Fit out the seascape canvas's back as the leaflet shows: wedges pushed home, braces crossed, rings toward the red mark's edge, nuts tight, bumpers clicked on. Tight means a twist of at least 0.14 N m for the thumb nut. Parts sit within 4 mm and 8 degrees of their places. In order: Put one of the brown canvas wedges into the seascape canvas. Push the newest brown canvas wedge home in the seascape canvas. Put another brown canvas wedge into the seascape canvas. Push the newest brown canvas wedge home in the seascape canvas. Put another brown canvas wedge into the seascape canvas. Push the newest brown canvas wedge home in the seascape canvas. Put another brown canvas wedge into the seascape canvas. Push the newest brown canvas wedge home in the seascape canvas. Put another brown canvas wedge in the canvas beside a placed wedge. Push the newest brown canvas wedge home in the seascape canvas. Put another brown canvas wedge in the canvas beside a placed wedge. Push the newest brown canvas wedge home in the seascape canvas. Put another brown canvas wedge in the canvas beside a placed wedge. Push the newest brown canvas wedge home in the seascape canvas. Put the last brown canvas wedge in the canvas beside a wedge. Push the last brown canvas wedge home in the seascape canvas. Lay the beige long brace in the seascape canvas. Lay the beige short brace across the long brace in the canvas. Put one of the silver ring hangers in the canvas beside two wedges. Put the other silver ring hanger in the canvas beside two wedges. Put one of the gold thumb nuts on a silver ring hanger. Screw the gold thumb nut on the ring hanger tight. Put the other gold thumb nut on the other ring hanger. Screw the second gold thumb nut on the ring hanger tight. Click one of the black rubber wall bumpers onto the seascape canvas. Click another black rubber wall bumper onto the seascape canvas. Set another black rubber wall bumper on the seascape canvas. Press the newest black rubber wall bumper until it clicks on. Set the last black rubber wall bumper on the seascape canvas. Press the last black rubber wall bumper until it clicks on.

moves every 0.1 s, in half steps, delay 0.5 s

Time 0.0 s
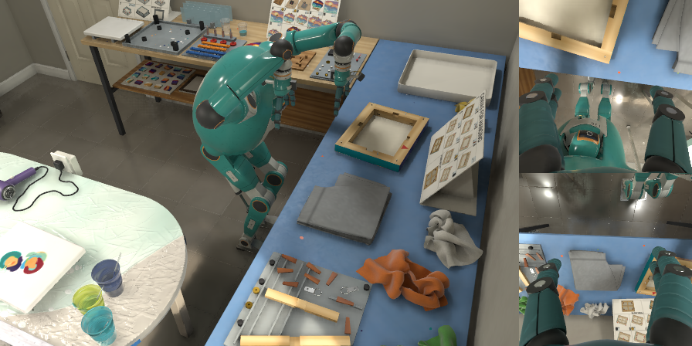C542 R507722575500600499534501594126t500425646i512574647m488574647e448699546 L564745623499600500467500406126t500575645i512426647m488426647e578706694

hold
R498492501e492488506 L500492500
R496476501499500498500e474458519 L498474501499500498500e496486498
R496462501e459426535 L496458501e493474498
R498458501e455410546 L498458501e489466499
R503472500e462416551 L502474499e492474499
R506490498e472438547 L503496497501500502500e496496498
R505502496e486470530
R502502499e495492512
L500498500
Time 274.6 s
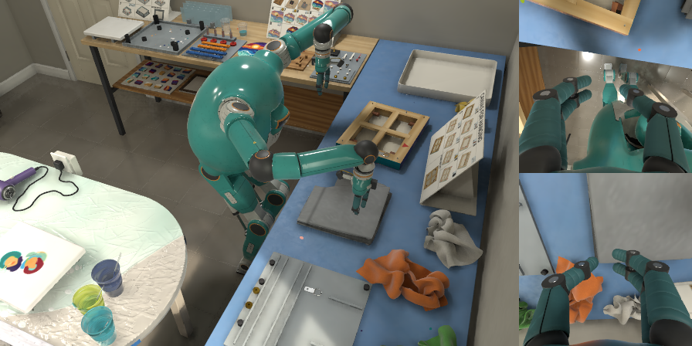C542 R564770505500600502542498591020t500481645i512517646m488518647e489716499 L548742646500600500467500406040t500529646i512472647m488472647e575696714

B499487482
B499480472
B499478469
B499481474
B499488485
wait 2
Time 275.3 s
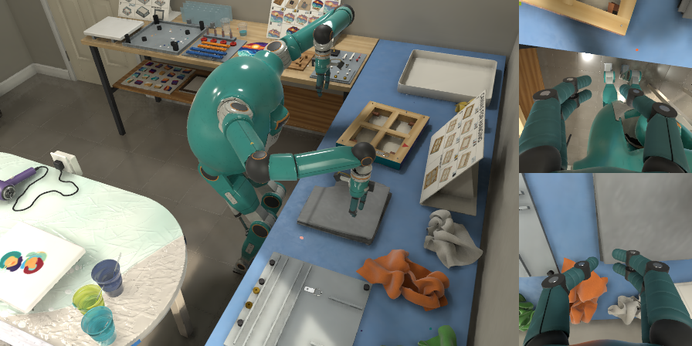C542 R560769501499600501544499590020t500481645i512517646m488518647e485716496 L547742642500600500464500407040t500529646i512472647m488472647e576696709

hold
hold
hold
hold
hold
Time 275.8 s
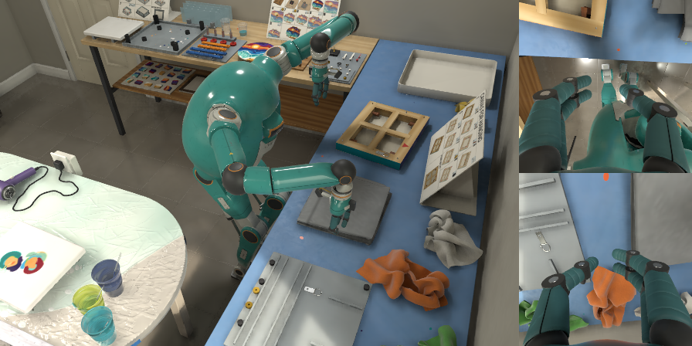C542 R545770486500600502551498586020t500481645i512517646m488518647e471716488 L543742627500600500457500410040t500529646i512472647m488472647e578696693

R495502491500498500500t500497500i500504500m500503500
R486504478
R473506460500496500500
R463508442500492500500
R456510427499490498500
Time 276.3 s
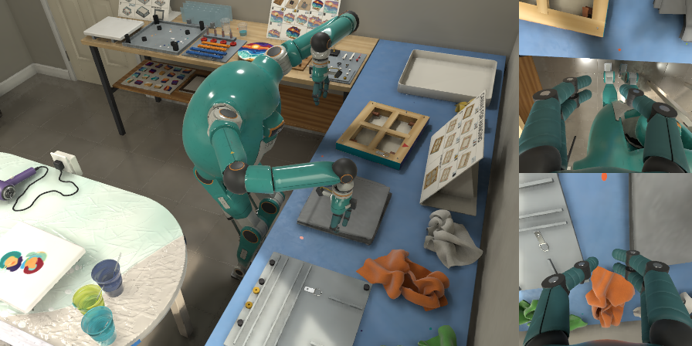C542 R546770487500600502551499586020t500481645i512517646m488518647e471716488 L544742628500600500458500409040t500529646i512472647m488472647e578696693

R451512421499488498500
R451520424498490501500
R455528428498492501500
R462538437499494498500
R467546446
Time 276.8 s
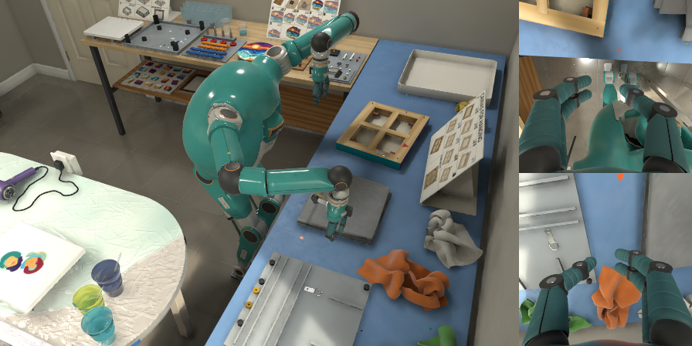C542 R540771478500600501547499588026t500478645i512521646m488521647e467716487 L544742628500600500458500409040t500529646i512472647m488472647e578696693

R474548457
R480544467498500501500
R486530478
R491518487
R495510494
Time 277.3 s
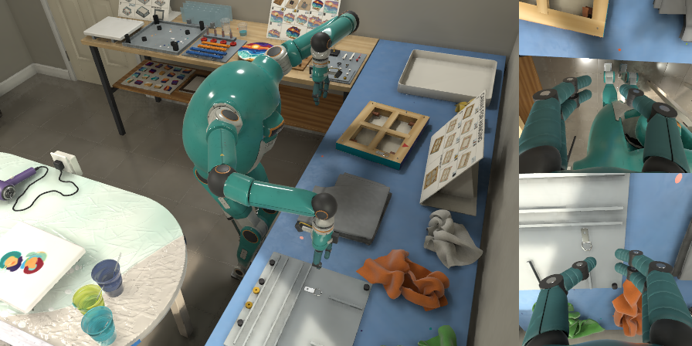C542 R528778458500600501539499592026t500478645i512521646m488521647e459717486 L544742628500600500458500409040t500529646i512472647m488472647e578696693

hold
hold
hold
hold
hold
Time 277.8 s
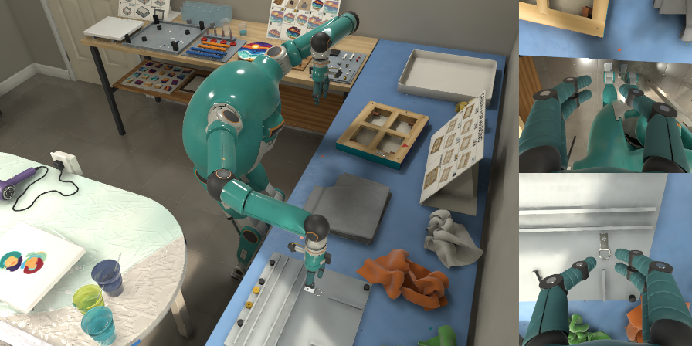C542 R523788449500600500539500592026t500478645i512521646m488521647e459720486 L544742628500600500458500409040t500529646i512472647m488472647e578696693

R503498500
hold
R501500502
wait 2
R497514500
R497530500
R497540500
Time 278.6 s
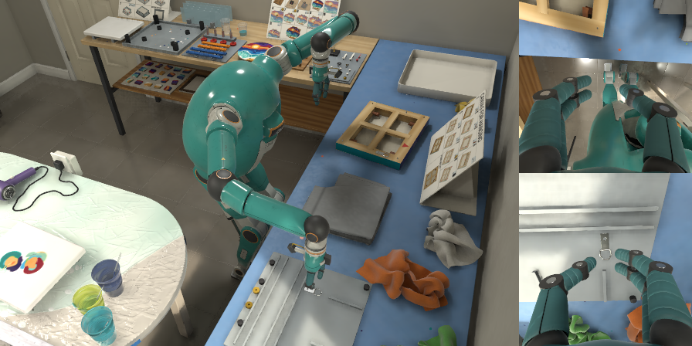C542 R523788449500600500539500592026t500478645i512521646m488521647e459721486 L544742628500600500458500409040t500529646i512472647m488472647e578696693

R497544500499500498500
R497536500
R497524500
R500514500
R500508500
R500504500
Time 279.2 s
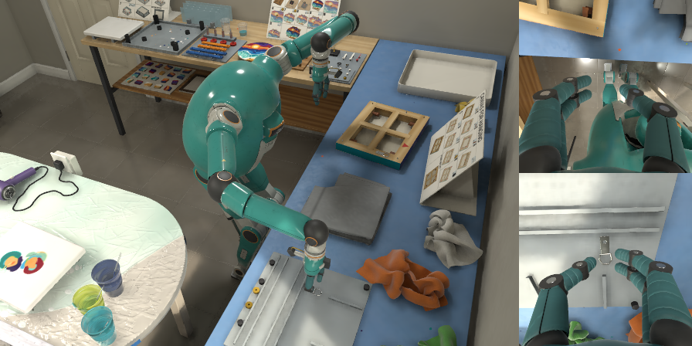C542 R523793449500600500539500592026t500478645i512521646m488521647e459723486 L544742628500600500458500409040t500529646i512472647m488472647e578696693

hold
hold
Rt500505500i500496500m500495500
hold
Rt500505500i500496500
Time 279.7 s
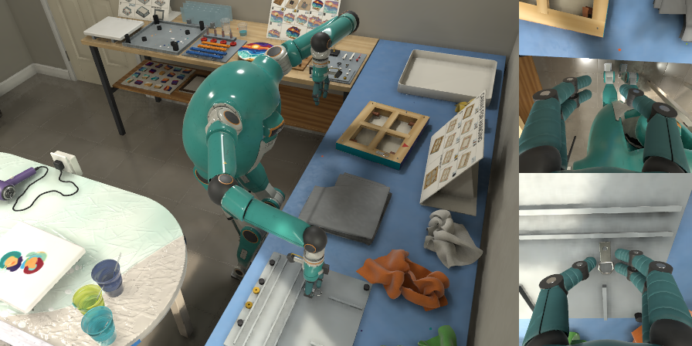C542 R522799449501600500539500592026t500478645i512521646m488521647e459725486 L544742628500600500458500409040t500529646i512472647m488472647e578696693

Rt500505500i500496500m500495500
R500500500t500505500i500496500m500495500
Rt500505500i500496500m500495500
R500502500t500505500i500496500m500499500
Rt500505500i500496500m500501500
Rt500505500i500496500
Rt500499500i500496501
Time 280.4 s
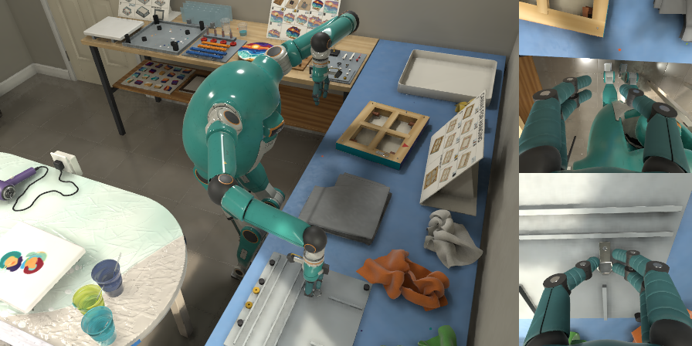C542 R522799449501600500539500592016t500483646i512517646m488516647e459725486 L544742628500600500458500409040t500529646i512472647m488472647e578696693

R500502500i500496501
Ri500495500
Rt500502499i500499499m500498499
Rt500507498i500497498m500495499
Rt500509497i500496498m500494498
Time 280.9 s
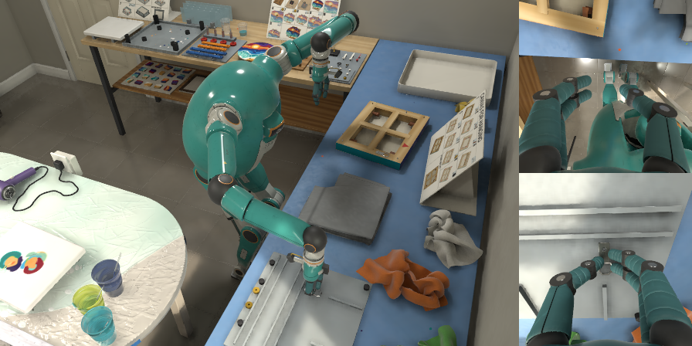C542 R522799449501600500539500592006t500490646i512511646m488515647e459725486 L544742628500600500458500409040t500529646i512472647m488472647e578696693

R500500500t500505498i500497499m500496499
Rt500505498
Rt500506497i500496498m500496498
Rt500507497i500495498m500495498
hold
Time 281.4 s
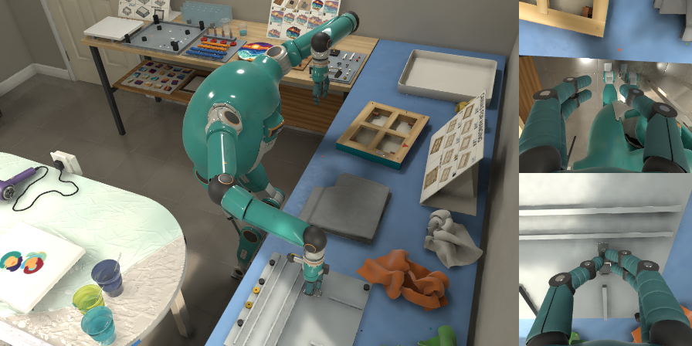C542 R522799449500600500539500592003t500490645i512507646m488514646e459725486 L544742628500600500458500409040t500529646i512472647m488472647e578696693

Rt500509496i500494497m500494498
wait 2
R500496500
R501490502
R501476502
R504460505500502500500
R513446515502510499500
R523442527500516500500
R539446543500524500500
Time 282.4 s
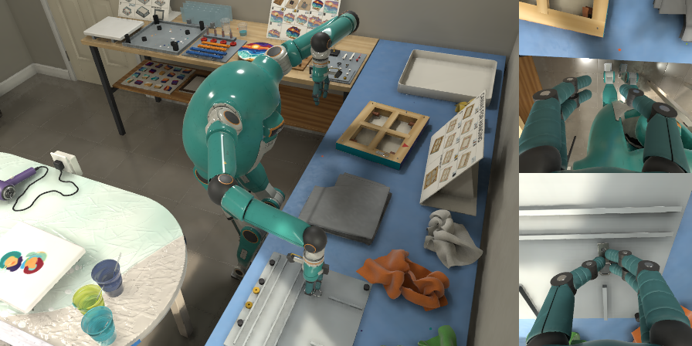C542 R522799449500600500539500592002t500491645i512508646m488513646e459725486 L544742628500600500458500409040t500529646i512472647m488472647e578696693

R551454557501532502500
R556460565501536502500
R560462570500540500500
R564464572500542500500
R563466570501540502500
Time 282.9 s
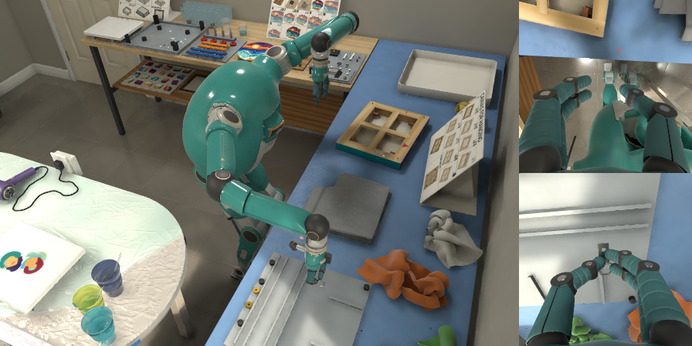C542 R525788453501600500545500589002t500491645i512508646m488513646e458720486 L544742628500600500458500409040t500529646i512472647m488472647e578696693

R555468564501536502500
R545472553500530500500
R532482538500522500500
R521490524500514500500
R509496511
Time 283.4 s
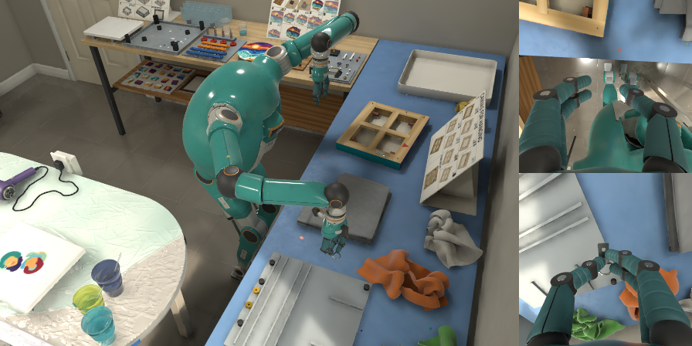C542 R541776471500600500573500568002t500491645i512508646m488513646e467719487 L544742628500600500458500409040t500529646i512472647m488472647e578696693

hold
hold
hold
hold
R499500498
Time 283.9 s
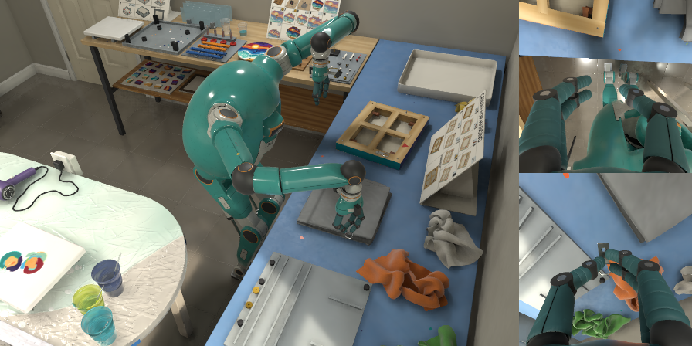C542 R552770484500600500588500548002t500491645i512508646m488513646e478718489 L544742628500600500458500409040t500529646i512472647m488472647e578696693

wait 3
B500501501
B500503503
B500506507
B501510510
R501500502 B501513514
B501516517
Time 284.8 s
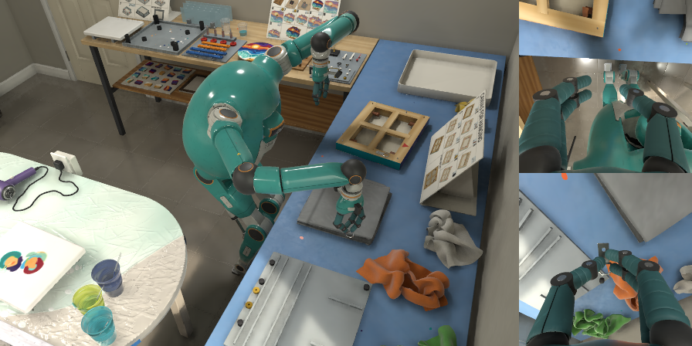C542 R552770484500600500588500547002t500491645i512508646m488513646e478718489 L544742628500600500458500409040t500529646i512472647m488472647e578696693

B501519521
B501522523
B501525526
B501528529
B501530532
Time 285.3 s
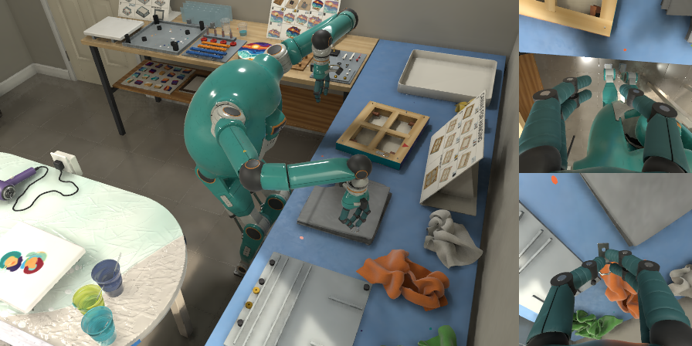C542 R558770490500600500587500550002t500491645i512508646m488513646e484718493 L546742634500600500460500408040t500529646i512472647m488472647e577696700

B501531534
B501533535
B501535537
B501536539
B501537539
